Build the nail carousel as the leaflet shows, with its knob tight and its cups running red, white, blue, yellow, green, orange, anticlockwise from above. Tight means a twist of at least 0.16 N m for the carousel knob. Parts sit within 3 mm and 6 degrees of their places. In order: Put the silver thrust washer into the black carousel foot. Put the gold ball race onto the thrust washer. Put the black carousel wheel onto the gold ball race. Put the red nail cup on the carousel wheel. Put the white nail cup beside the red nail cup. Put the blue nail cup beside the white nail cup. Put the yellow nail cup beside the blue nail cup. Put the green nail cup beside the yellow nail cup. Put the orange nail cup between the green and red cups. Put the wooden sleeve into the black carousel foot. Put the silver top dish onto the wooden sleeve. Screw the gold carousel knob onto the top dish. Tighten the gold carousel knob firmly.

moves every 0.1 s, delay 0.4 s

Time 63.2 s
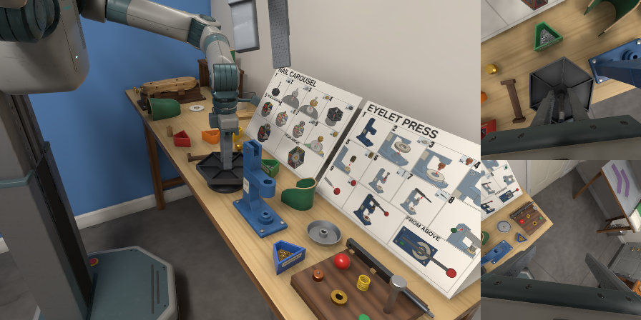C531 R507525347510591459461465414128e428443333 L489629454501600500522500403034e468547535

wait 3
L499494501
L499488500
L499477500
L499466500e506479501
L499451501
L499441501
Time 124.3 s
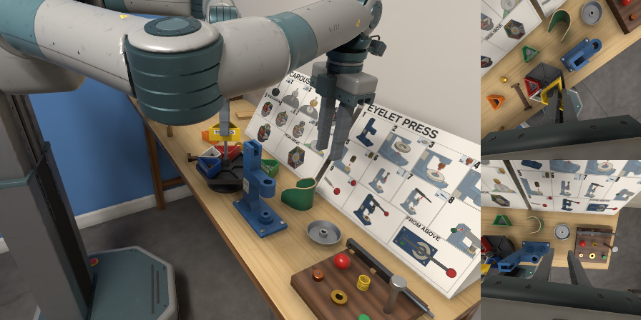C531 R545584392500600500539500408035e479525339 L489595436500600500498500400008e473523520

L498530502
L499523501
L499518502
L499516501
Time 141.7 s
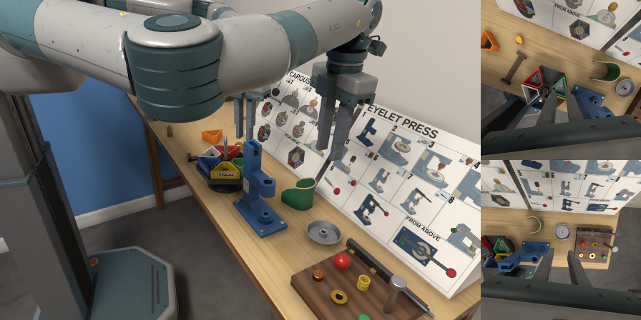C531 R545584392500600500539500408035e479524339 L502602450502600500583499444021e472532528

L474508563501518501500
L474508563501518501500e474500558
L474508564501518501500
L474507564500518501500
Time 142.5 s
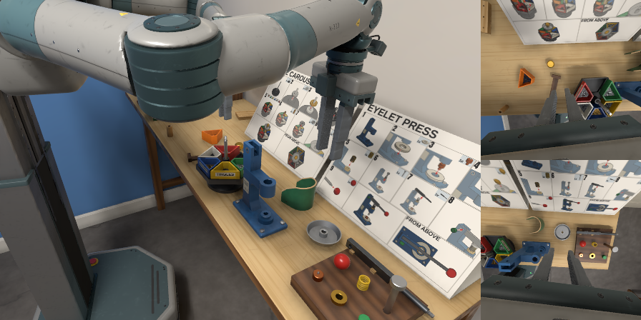C531 R545584392500600500539500408035e479525339 L485606495501600500552499414021e457531575

L477522555501517501500
L483536542500512501500
L489546527
L495549514e490524502
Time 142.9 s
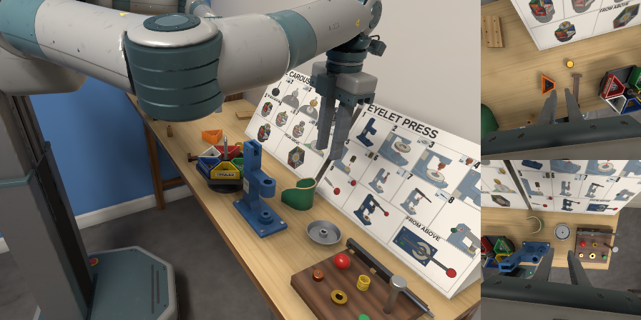C531 R545584393500600500539500408035e479525338 L478609516502600500533499405021e443530593

L497543505
L499531501
L498520499
L498510500
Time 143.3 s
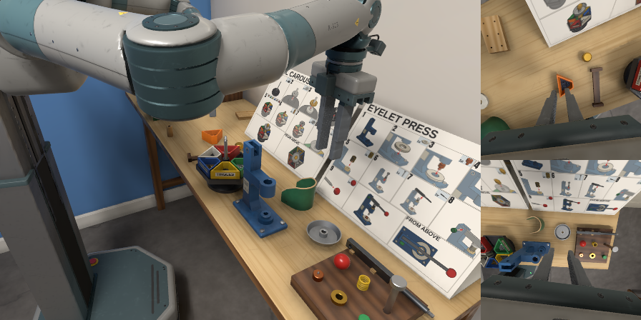C531 R545583393500600500539500408035e479525339 L473623528500600499522499403021e434537600

hold
hold
hold
L499502500
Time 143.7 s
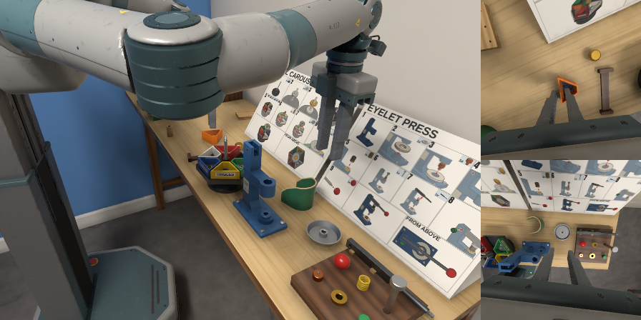C531 R545584393500600500539500408035e479524339 L473632528500600500523500403021e433541599

L499505500
L498510499
L498513499
L498514500
L499513501
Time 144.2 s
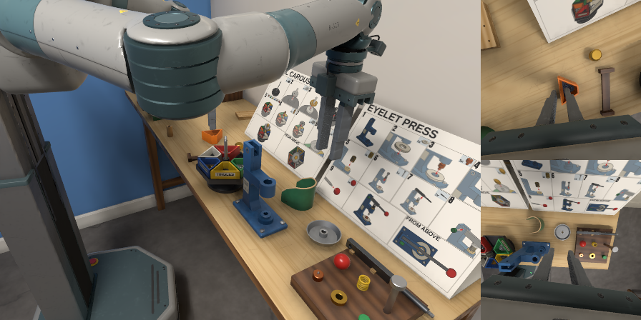C531 R545584393500600500539500408035e479524339 L473632528501600500523500403021e433541599

L499511501
L499509501
hold
hold
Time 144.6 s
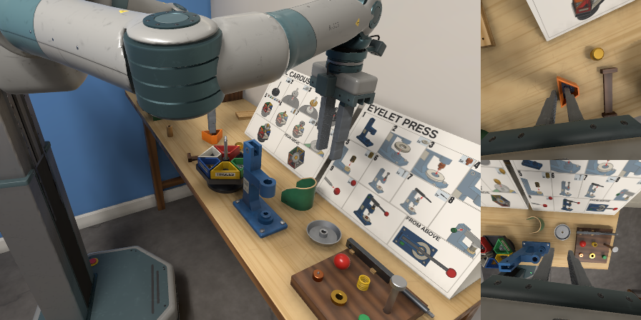C531 R545584393500600500539500408035e479524339 L473636528500600500523500403021e433544598

hold
L499500500500500500479
hold
hold
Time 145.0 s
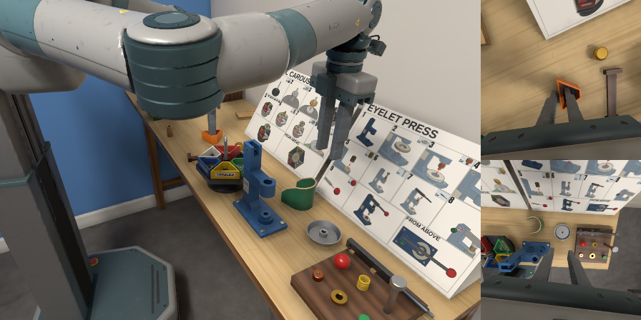C531 R545584393500600500539500408035e479524339 L473640528500600500523500403021e433546598

hold
hold
hold
L499496501
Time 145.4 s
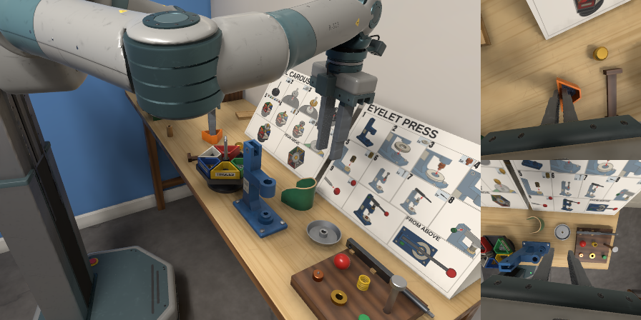C531 R545584393500600500539500408035e479524339 L473640528500600499523499403009e433546598

L499492501
L499487501
L499482500
L498474500e503484503
L499465499
L502454495
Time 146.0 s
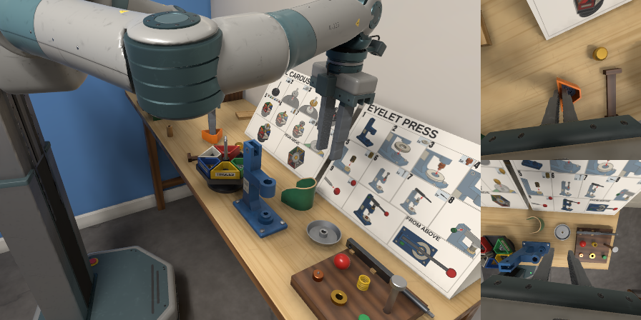C531 R545584393500600500539500408035e479524339 L473639528500600500523500403008e433546598

L504449490500501500500
L507456484500508500500
L510469478500515500500
L514482472500520500500
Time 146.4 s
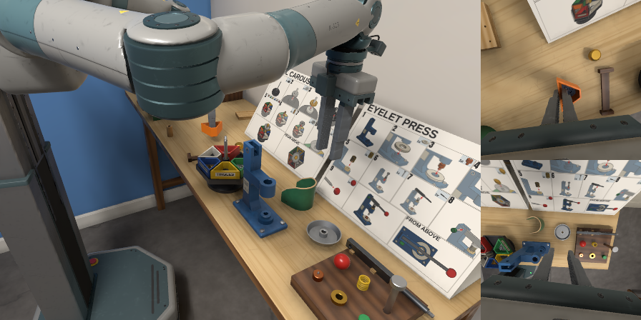C531 R545584393500600500539500408035e479524338 L473628527501600500523500403008e434539600

L518490467500521500500e531492471
L519494464500522500500
L520495462500522499500
L519495462500522499500
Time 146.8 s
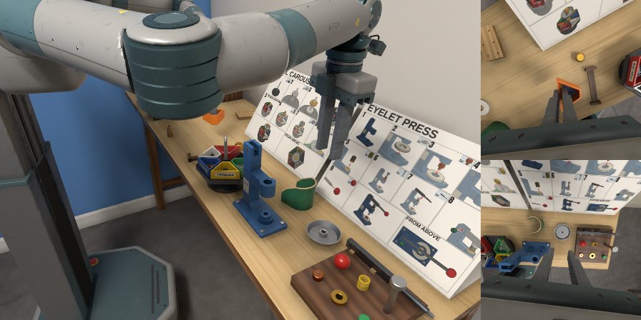C531 R545583393500600500539500408035e479524339 L476616522501600500512500401008e438534598

L519495462500522499500
L520495463500522500500
L520495462499522500500
L520496462499522500500
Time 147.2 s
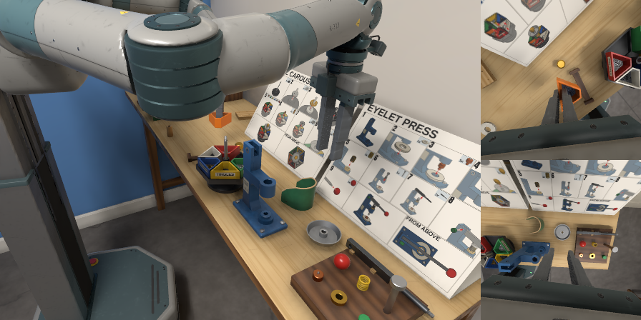C531 R545584392500600500539500408035e479524339 L484614508500600500483500401008e450531584

L519496462499523499500e522496462
L519496463500523499500
L519496463500522499500
L519496462500522499500
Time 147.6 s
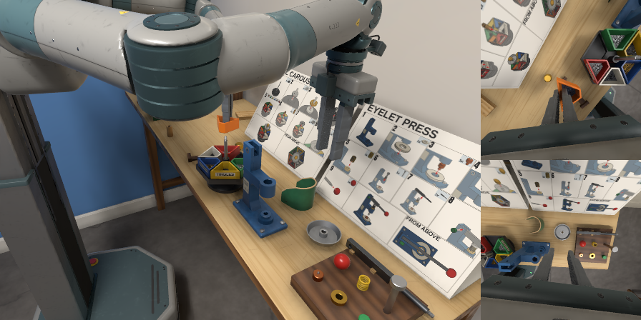C531 R545584392500600500539500408035e479524339 L491613495500600500458500409008e459531572

L520496462500522499500
L520495463500522499500
L519495465499521500500
L516496469499518500500
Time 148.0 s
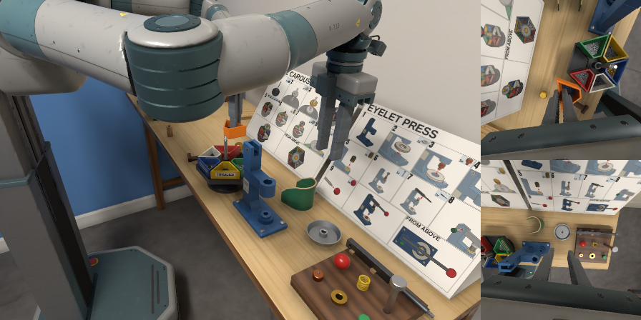C531 R545584392500600500539500408035e479525338 L498612482500600500435500424008e465529559

L512498475499515499500
L507502482500510499500
L503506489500507499500
L500510494e501505490
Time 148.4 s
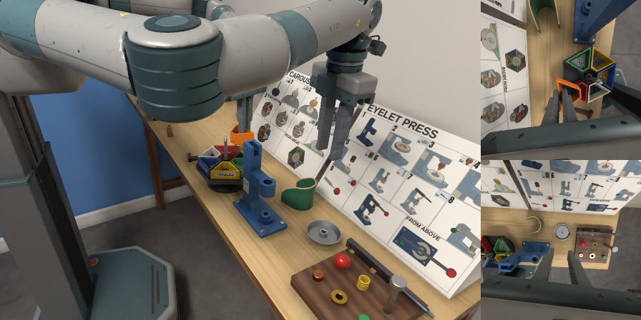C531 R545584392500600500539500408035e479525339 L504611470500600500420499440008e469529548

L498513497
L496514498
L495514499
L495512499
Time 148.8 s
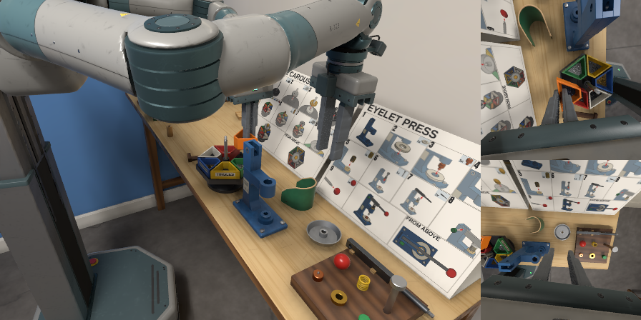C531 R545584392500600500539500408035e479525339 L507612464500600500413500450008e471530540

L495511499
L495510499
L495509499
L496506499
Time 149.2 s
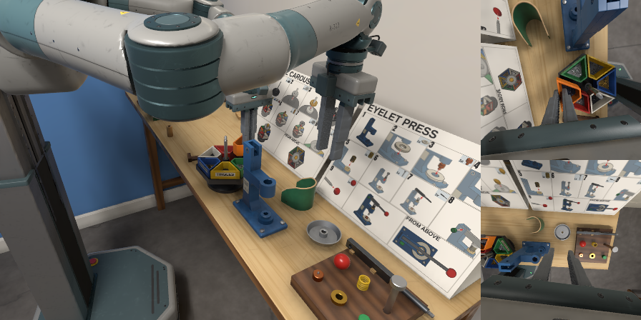C531 R545584392500600500539500408035e479524339 L506618463500600500413500451008e470533539

hold
hold
hold
L499500501
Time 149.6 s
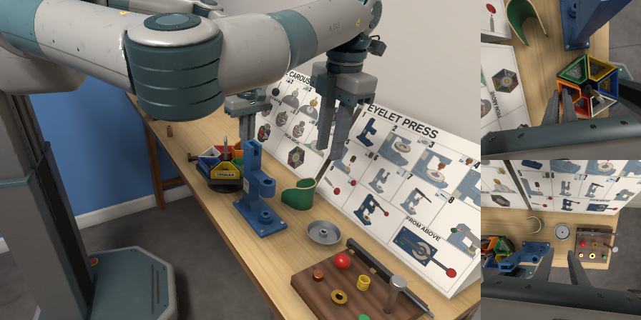C531 R545584392500600500539500408035e479524339 L505621463500600500413500451008e470535538

L499501501
L498503500
L498504500
L498505500
L499505501
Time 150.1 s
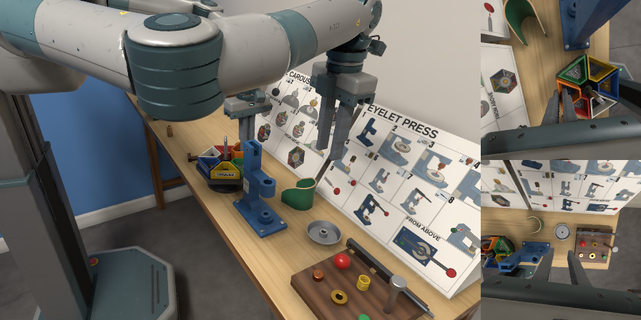C531 R545584392500600500539500408035e479524339 L505622462500600500413500451008e470536538

L499504501
L499504501
L499504501
L498504501
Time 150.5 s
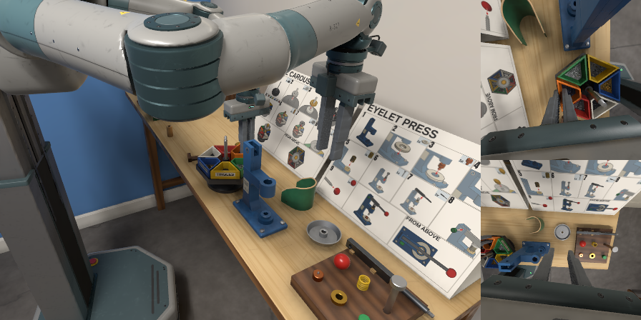C531 R545584392500600500539500408035e479524339 L504624462500600500413500451008e470537538

hold
hold
hold
L499499500500500500515
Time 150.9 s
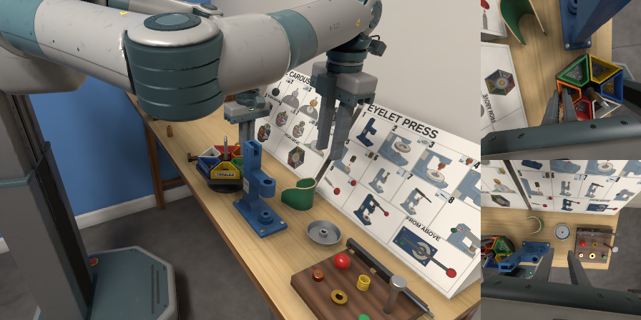C531 R545584392500600500539500408035e479524339 L505626462500600500413500451008e470538538

L499499500500500500513
hold
hold
hold
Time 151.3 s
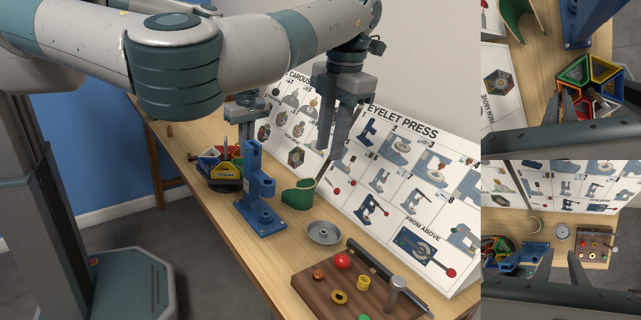C531 R545584392500600500539500408035e479524339 L504626462500600500413500451009e469539538

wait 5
L498494501
L498488501
L499477501
L498470503500499500503e503481503
L492470512500494500500
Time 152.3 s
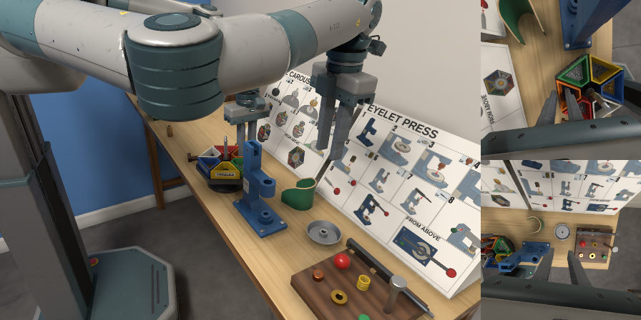C531 R545584392500600500539500408035e479524339 L505626462500600500413500451021e469539537

L485476522500488500505
L478485532500483500500
L474492538500480500505
L472496541500478500500
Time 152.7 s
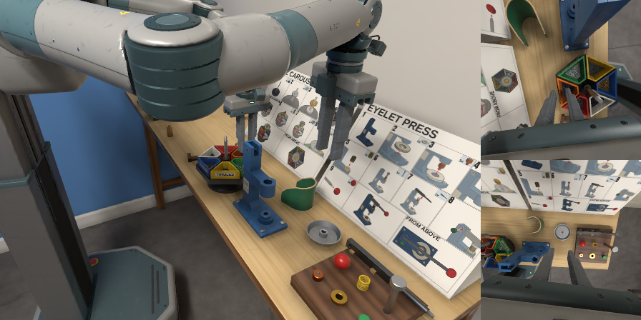C531 R545584392500600500539500408035e479524339 L504619463500600500413500450024e470535538

L471499541500478501505e485500542
L471499541500478501500
L470499540500478501504
L468500539500478501500
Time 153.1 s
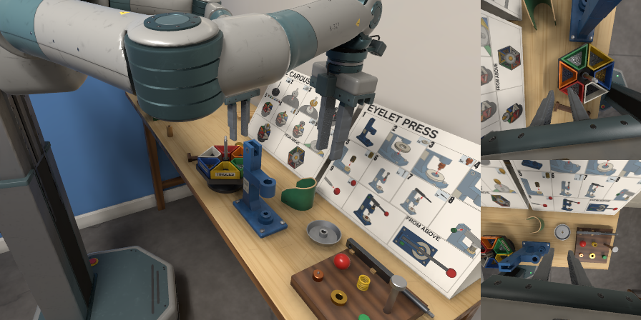C531 R545584393500600500539500408035e479524339 L498614473501600500425501434034e468531549

L467501538500478501500
L463503540500478500500
L459503541500478500500
L452506542500479500500e467505543
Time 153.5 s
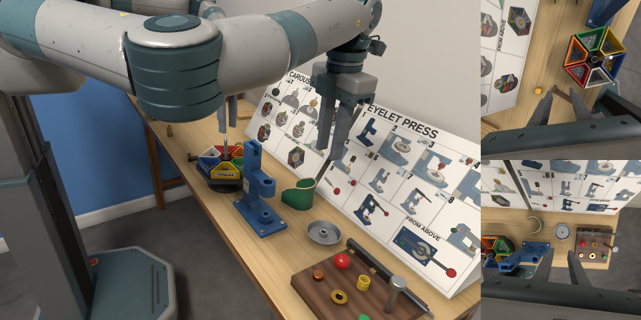C531 R545584392500600500539500408035e479525339 L488614487501600500445500417043e462531565

L448509541500479501505
L444511540500480501500
L443512539500480501496
L443512538500480501500
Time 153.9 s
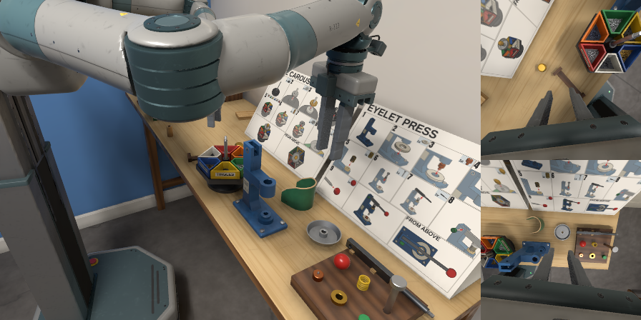C531 R545584393500600500539500408035e479525339 L476615501501600499468500405043e454533579

L444511537500480501500
L445511537500480501500
L447511535500481500500e450508533
L453511532500485500500
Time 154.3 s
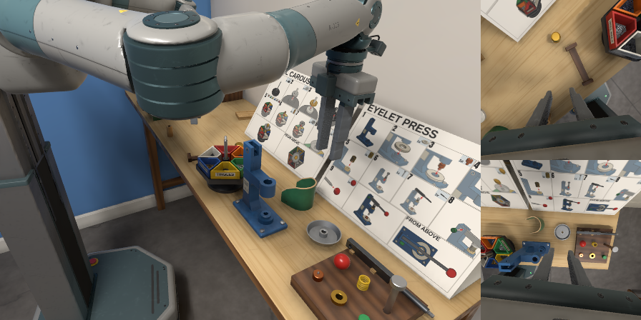C531 R545584392500600500539500408035e479524338 L458619514501600499492500400045e441536594

L461510526500489500500
L473508520
L482507513501497501500
L491504507
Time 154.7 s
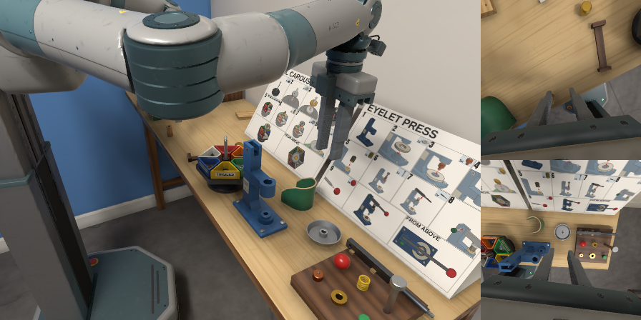C531 R545584393500600500539500408035e479524339 L440623527501600499515499401045e424540607

hold
L498500501500500500500
hold
hold
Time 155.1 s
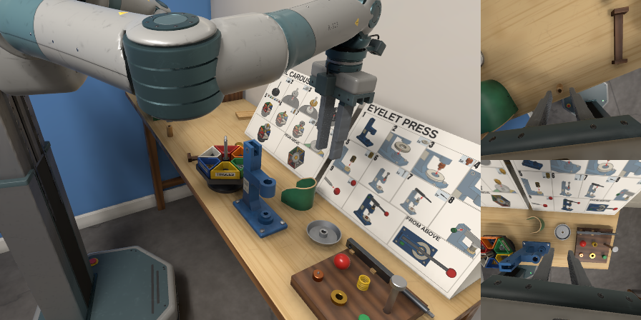C531 R545583393500600500539500408035e479525339 L431626534501600500523500403045e411542614

hold
L499503500500500500503
L499507500500500500493
L499514500
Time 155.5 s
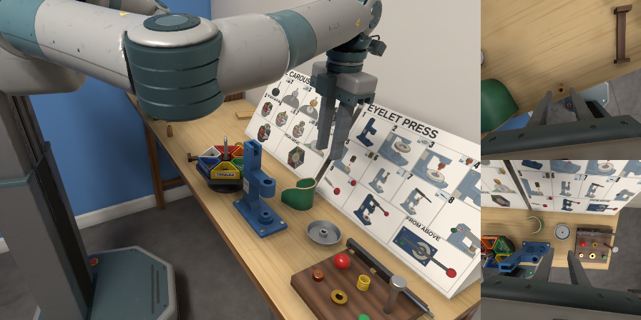C531 R545584393500600500539500408035e479525339 L431626534501600500523500403045e410542614

L498518500
L498520500
L498519500
L499518500
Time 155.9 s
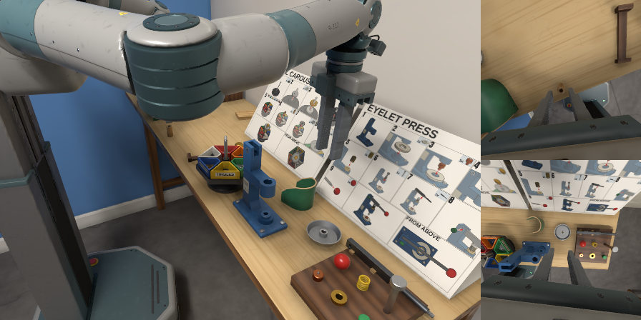C531 R545584393500600500539500408035e479525339 L430628534501600500523500403038e410543614

L499517501e500506497
L499515500
L500512500
hold
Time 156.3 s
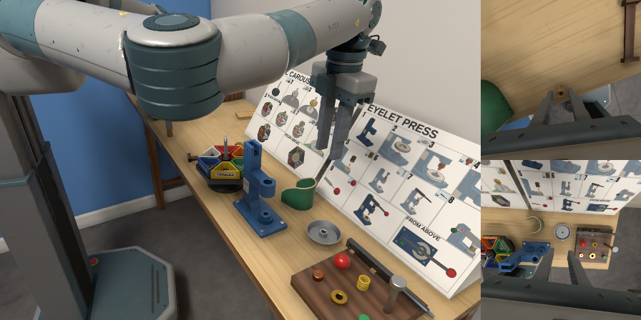C531 R545583393500600500539500408035e479525339 L430635534501600500523500403038e409546613

L499503500
hold
L499500500500500500462
L499499500
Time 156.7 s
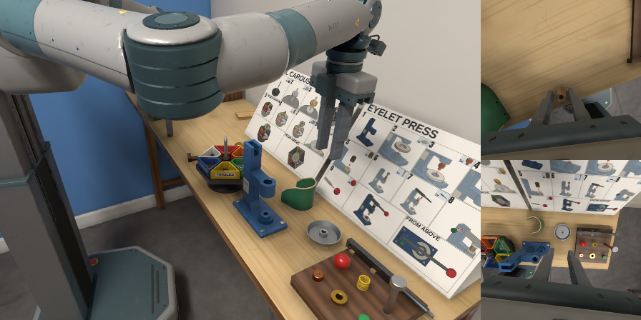C531 R545584393500600500539500408035e479524339 L430640534500600500523500403038e409549612

hold
hold
hold
hold
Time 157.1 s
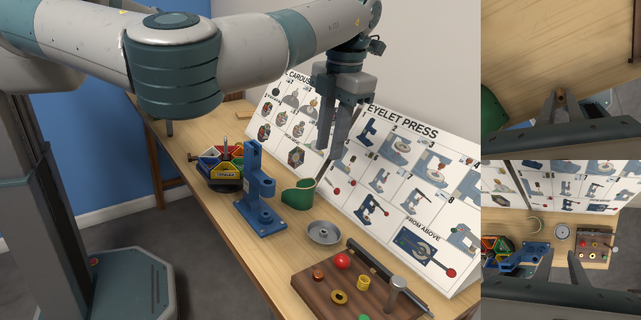C531 R545584393500600500539500408035e479524339 L430640534500600500523500403022e409549612

L499495500
L500489499
L501478498
L504468495
L514462487
L525460477e541482484
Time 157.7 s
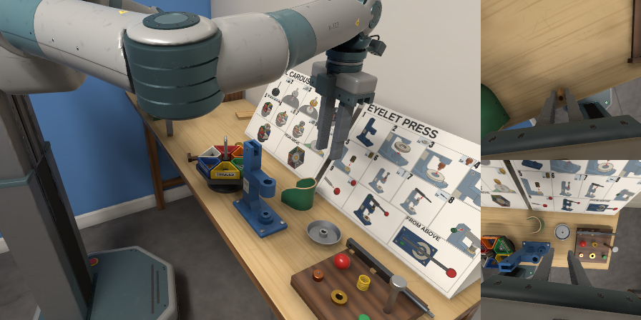C531 R545583393500600500539500408035e479524339 L430639534500600500523500403022e409549612

L536462468
L541464462
L542466459
L542466457
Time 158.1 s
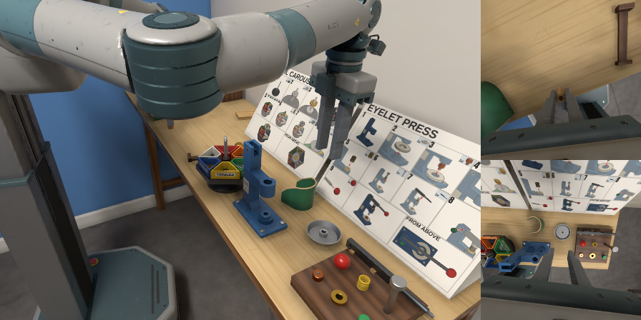C531 R545583393500600500539500408035e479524339 L433629531501600500523500403022e412545612

L541468455e551481459
L540469454
L539471451
L538473449
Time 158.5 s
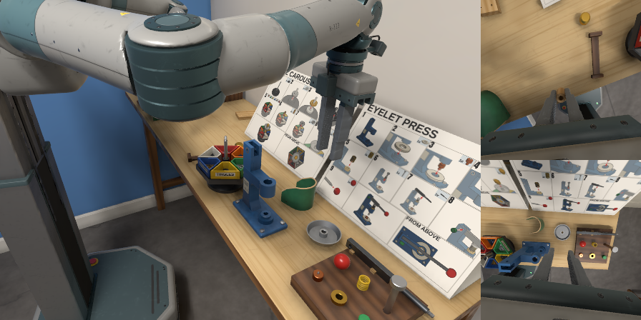C531 R545584393500600500539500408035e479525339 L447617519500600500523500403022e430540603

L536476447
L535477446
L534478445
L534479445e530486446
